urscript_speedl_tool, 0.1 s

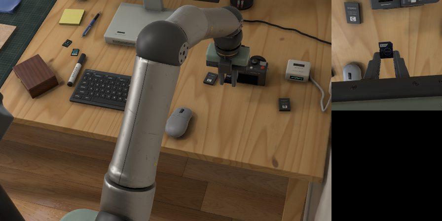R 72 1098 977, 0 100 0, 96 0 -29, 24. Camera 1934, -8 78 62, 100 10 0

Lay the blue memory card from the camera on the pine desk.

speedl(in_tool([-0.125, -0.011, 0.015, 0.00, 0.00, 0.00]), a=5)
rq_move(205)
